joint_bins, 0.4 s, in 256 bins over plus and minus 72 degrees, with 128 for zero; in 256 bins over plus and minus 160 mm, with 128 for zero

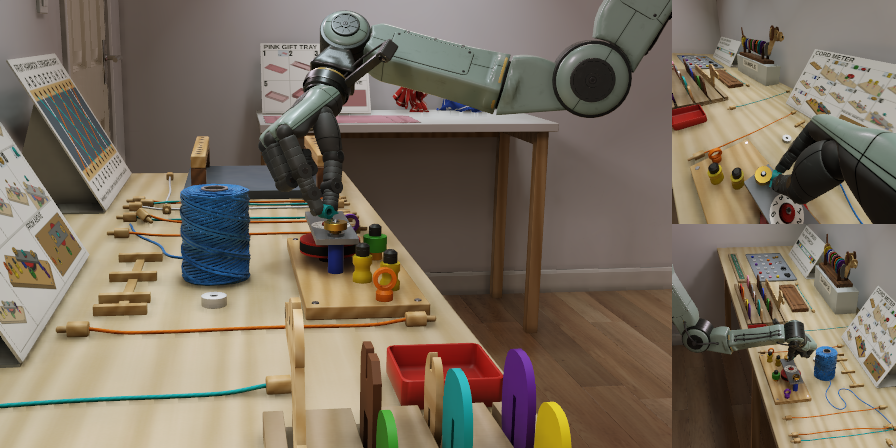R joints 7 22 82 43 -91 -32, 621 105 103, -28 34 -90, 77 64 0, 0, tips 19 42 149, 23 64 151, 8 54 76, -14 51 68. Torso joints 705. Camera 514 1228 318, 7 -97 -21, -100 -8 1

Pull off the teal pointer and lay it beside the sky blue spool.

123 125 136 120 131 132 0 128 128 128 128 128 128 128 128 128 128 128 128 128
